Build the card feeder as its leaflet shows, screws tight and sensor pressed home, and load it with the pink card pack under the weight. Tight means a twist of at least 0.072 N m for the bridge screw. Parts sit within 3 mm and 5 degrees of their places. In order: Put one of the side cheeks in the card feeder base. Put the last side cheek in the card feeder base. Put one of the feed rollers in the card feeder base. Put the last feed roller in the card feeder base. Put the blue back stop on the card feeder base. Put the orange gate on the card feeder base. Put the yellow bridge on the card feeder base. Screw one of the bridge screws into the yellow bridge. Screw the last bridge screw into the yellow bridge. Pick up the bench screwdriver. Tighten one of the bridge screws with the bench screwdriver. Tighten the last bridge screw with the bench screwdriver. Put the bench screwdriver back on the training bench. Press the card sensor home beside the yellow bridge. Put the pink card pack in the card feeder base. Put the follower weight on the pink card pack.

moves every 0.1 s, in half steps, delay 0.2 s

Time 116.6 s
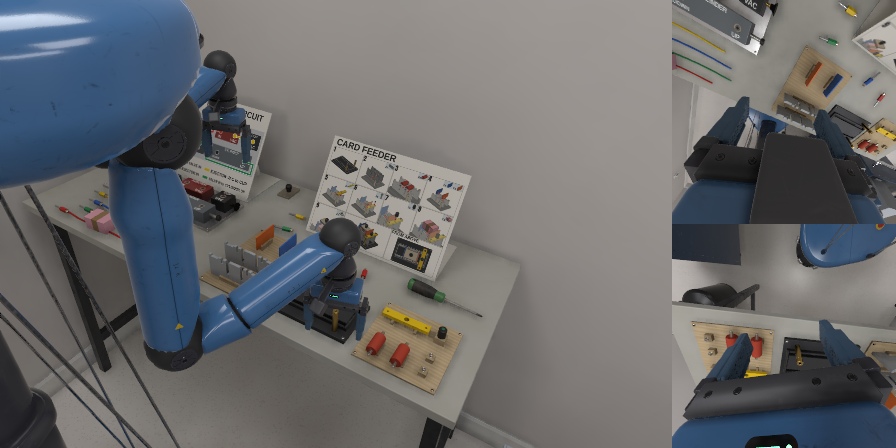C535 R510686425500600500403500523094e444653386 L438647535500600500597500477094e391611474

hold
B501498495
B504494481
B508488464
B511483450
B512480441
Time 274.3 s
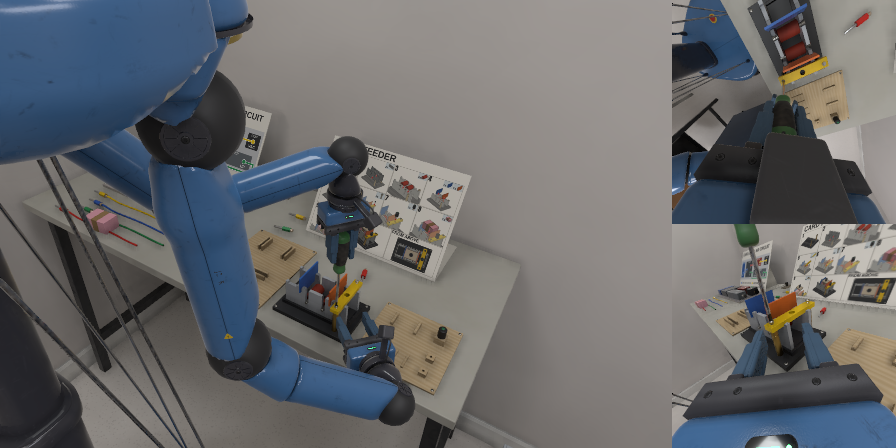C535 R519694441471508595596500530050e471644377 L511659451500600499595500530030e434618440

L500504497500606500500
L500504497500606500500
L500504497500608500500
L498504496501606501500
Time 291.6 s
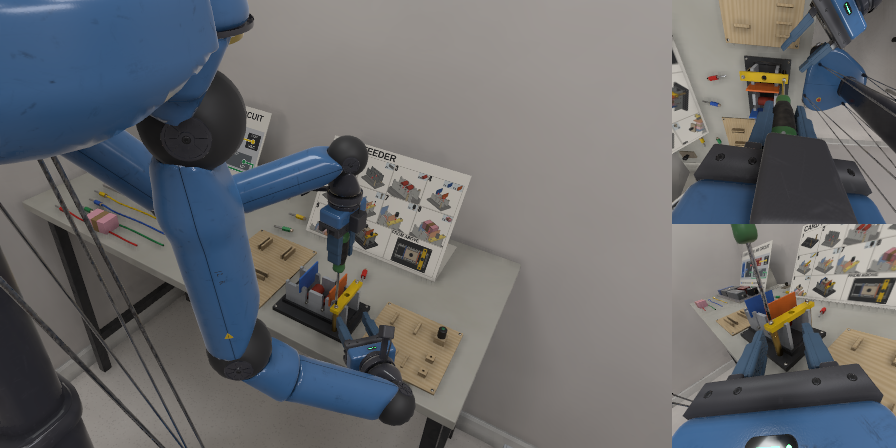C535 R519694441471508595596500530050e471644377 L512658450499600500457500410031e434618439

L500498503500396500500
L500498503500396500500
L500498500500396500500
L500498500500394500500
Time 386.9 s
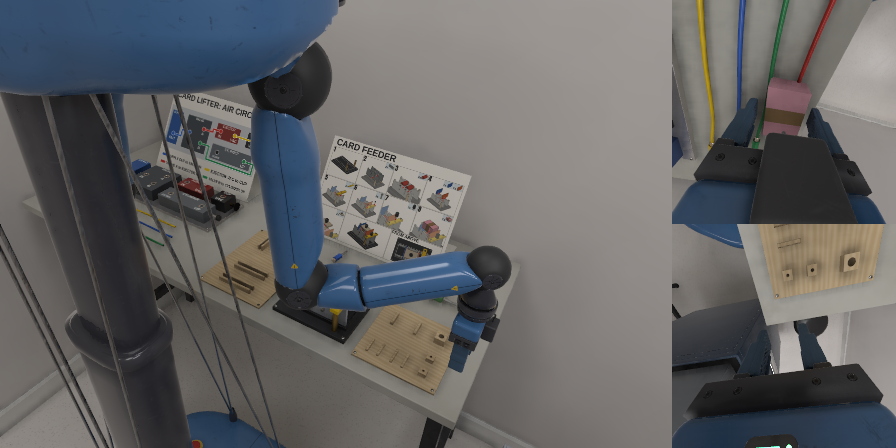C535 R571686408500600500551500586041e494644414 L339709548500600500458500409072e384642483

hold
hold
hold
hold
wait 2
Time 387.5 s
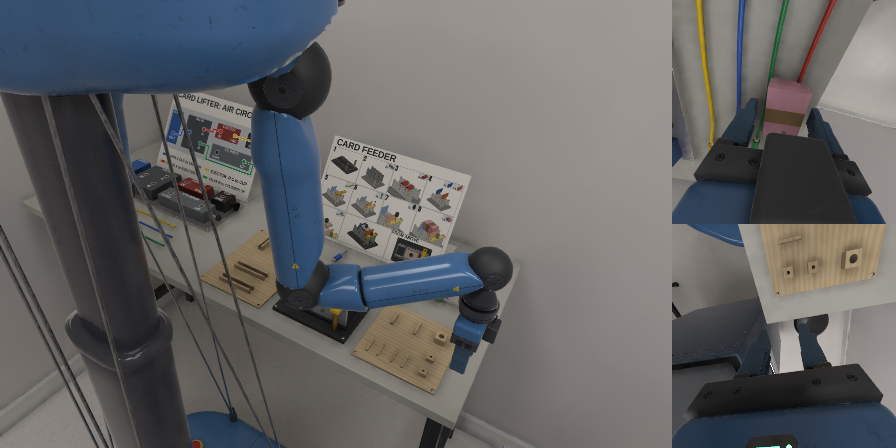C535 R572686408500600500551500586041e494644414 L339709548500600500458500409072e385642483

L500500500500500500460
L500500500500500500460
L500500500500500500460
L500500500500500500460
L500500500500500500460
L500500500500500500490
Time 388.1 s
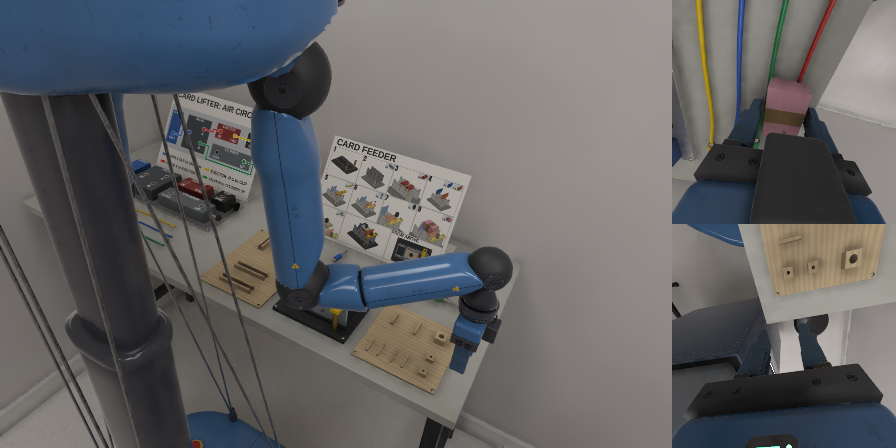C535 R572686408500600500551500586041e494644414 L339709548500600500458500409051e384642483

L500500500500500500490
L500500500500500500490
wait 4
L500492500
L500480500
L500464500
L501452499
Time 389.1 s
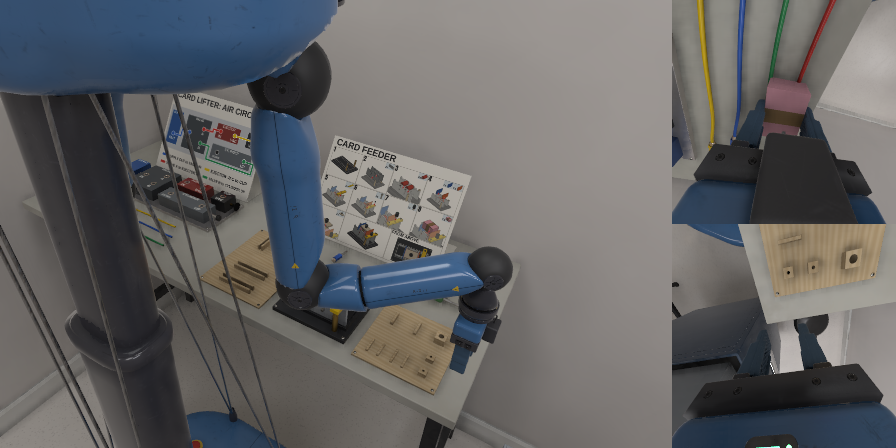C535 R572686408500600500551500586041e494644414 L339708548500600500458500409050e385642483

L511444499
L527442500
L555450502500502500500
L581462500
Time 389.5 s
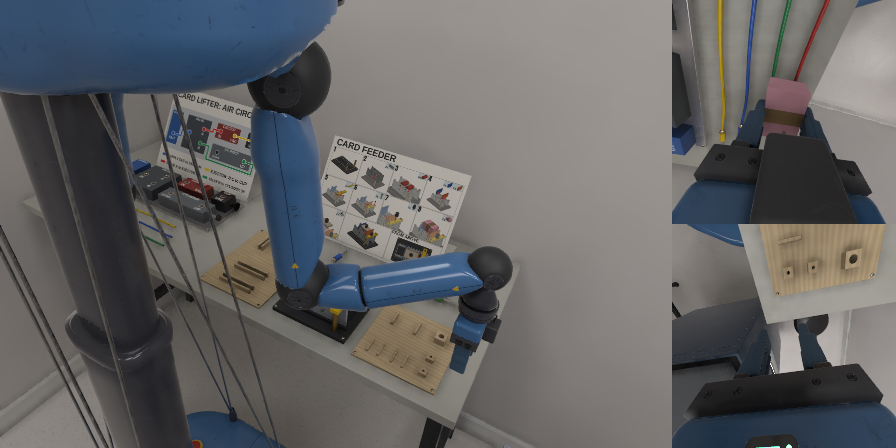C535 R572686408500600500551500586041e494644414 L342696548499600500459500409050e386643482

R500500500 L595470500
L600476499499502499500
L602478498
L600478499501502499500
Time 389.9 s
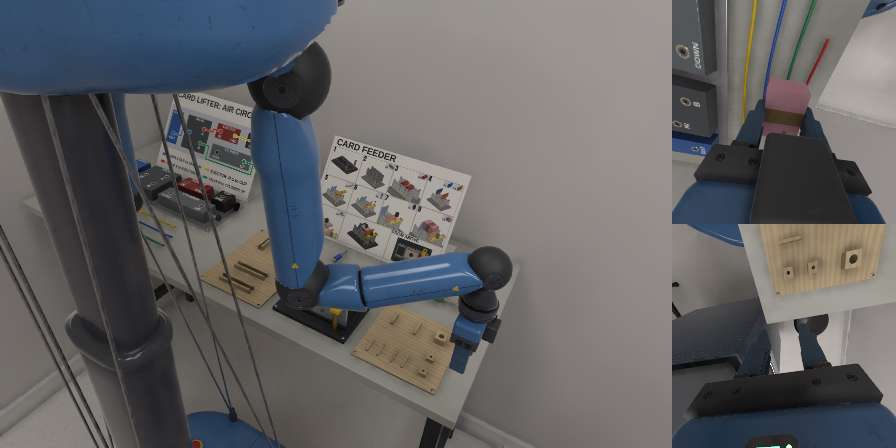C535 R572686408500600500551500586041e493644414 L361689548499600500457499410050e392644475

L600478499
L600478499500502497500
L599480492
L598484484499502499500
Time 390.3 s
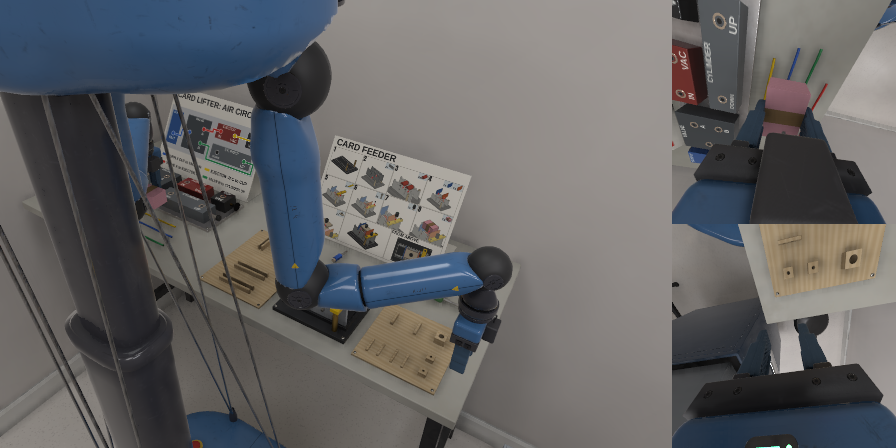C535 R572686408500600500551500586041e493644414 L383684548499600500456500410050e394644471

L596488468
L594492459501502499500
L590494452
L588494450499502499500
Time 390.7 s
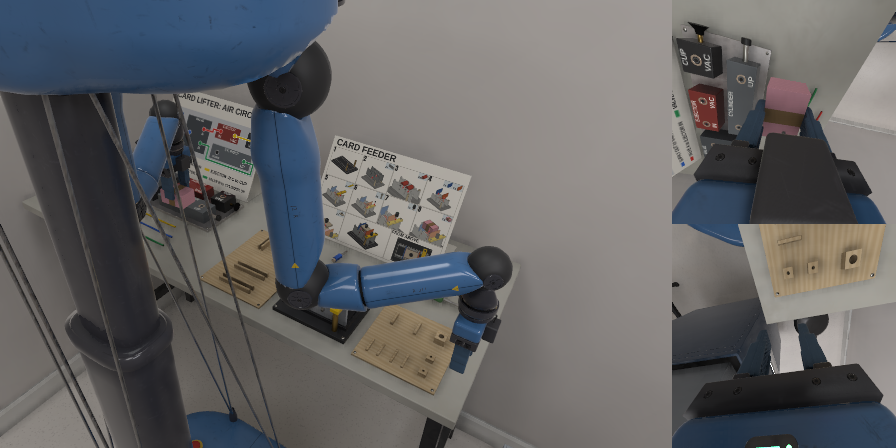C535 R572686408500600500551500586041e493644414 L404681541499600500455500411050e394644465

L589496449
L591496450499502499500
L591496450
L591496450500502497500
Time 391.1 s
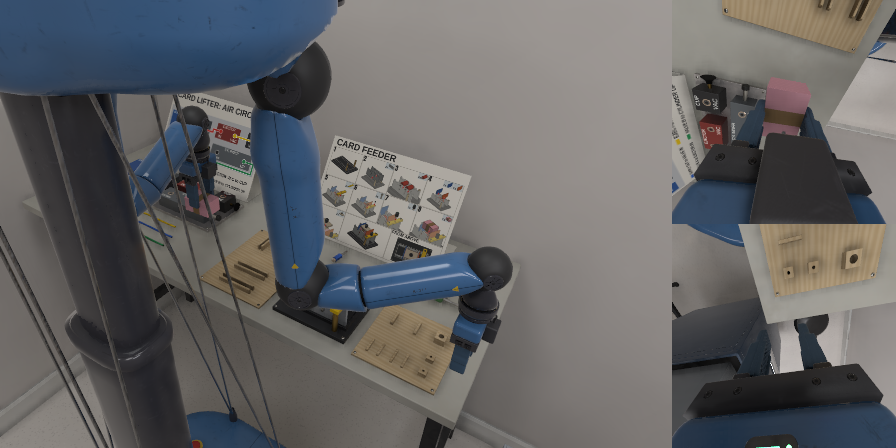C535 R572686408500600500551500586041e493644414 L424680530499600500454500411050e391643461

L591494447500502497500
L588494445
L586496440499502499500
L583498435
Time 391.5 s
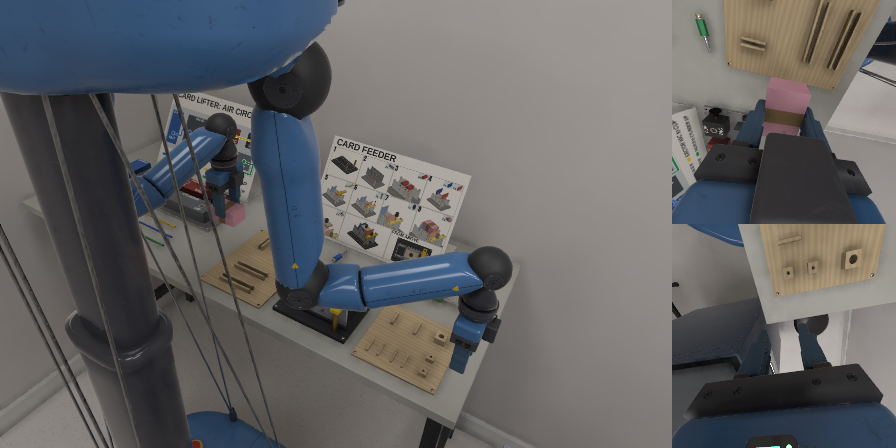C535 R572686408500600500551500586041e493644414 L443679519499600501453500412050e389644464

L582498434499502499500
L577498432499502499500
L577500432499502499500
L577500432
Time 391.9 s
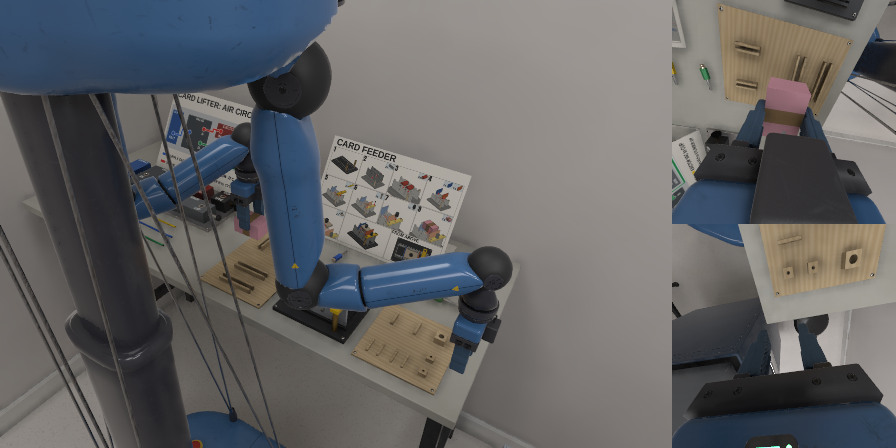C535 R572686408500600500551500586041e493644414 L461678504499600501451500413050e393644468

L580500432499502499500
L580498432
L573498437
L565500443499502499500
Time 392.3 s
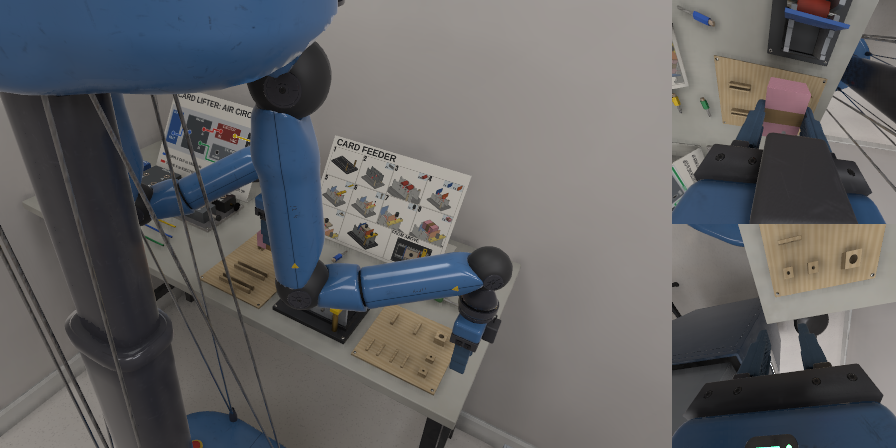C535 R572686408500600500551500586041e493644414 L478678489499600500450500413050e403643471

L554500452
L541498464
L527500476
L516500485
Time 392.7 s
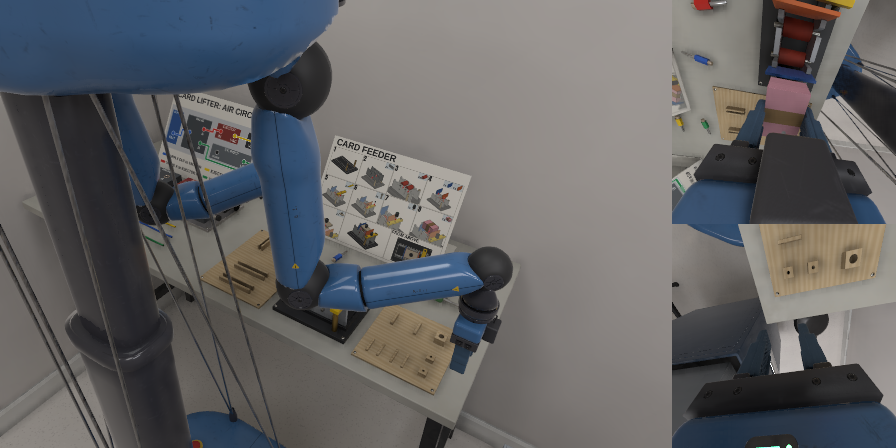C535 R572686408500600500551500586041e493644414 L489678479499600500449500414050e413642471

L508498494
hold
hold
B500499500
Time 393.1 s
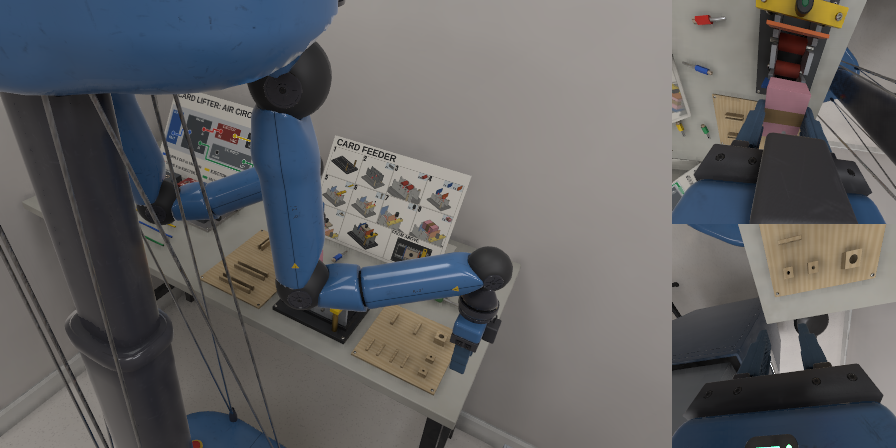C535 R572686408500600500551500586041e493644414 L492679477500600500449500414050e415642471

B500493500
B500482500
B500472500
B500469500
B500474500
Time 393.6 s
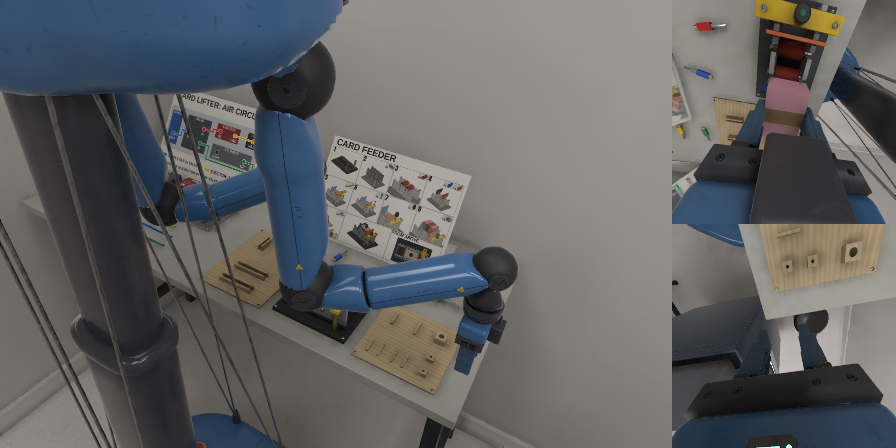C535 R576685405501600499551500586041e499644410 L496678474500600499449500414050e421642467

B500486500
hold
hold
hold
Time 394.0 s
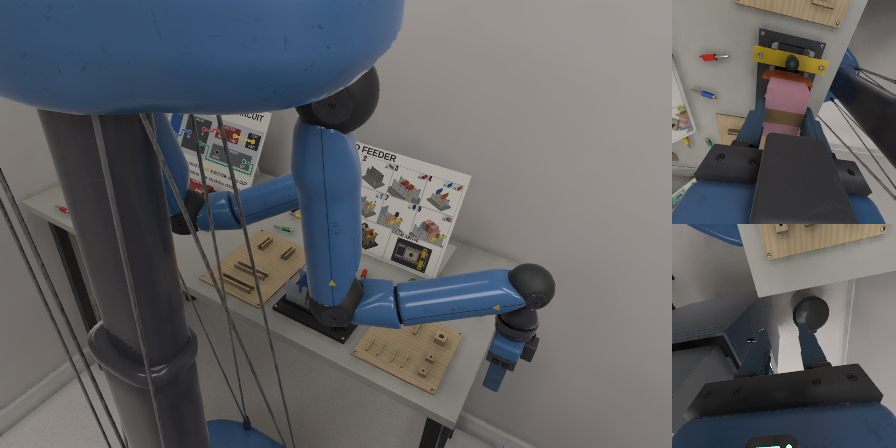C535 R586687400499600500551500586041e506644407 L506679468499600500449500414050e427642463

hold
hold
hold
hold
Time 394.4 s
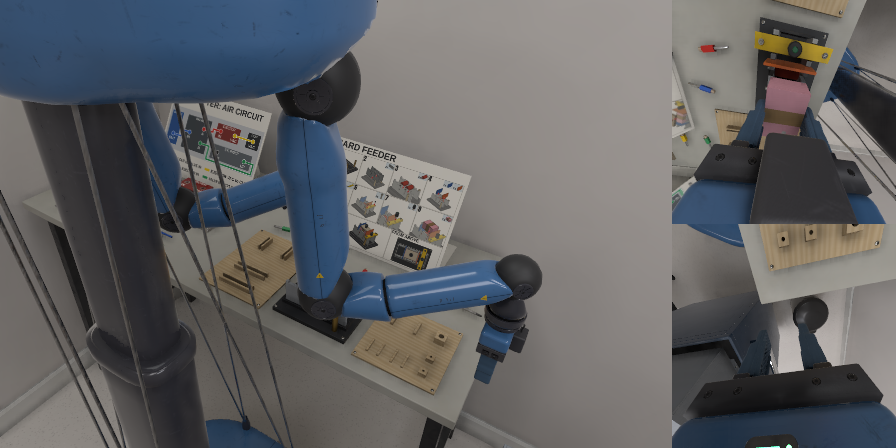C535 R583686402500600500551500586041e505644407 L503679470500600500449500414050e426642464

hold
hold
L492500503 B500500500
L497504500
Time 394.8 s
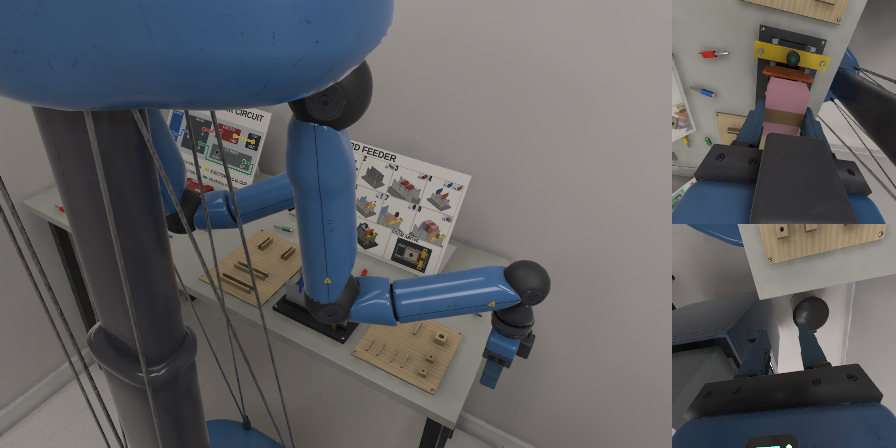C535 R584686401500600500551500586041e506644407 L504679470500600500449500414050e427642464

L501508499
L500510497
L497508500
L496504502
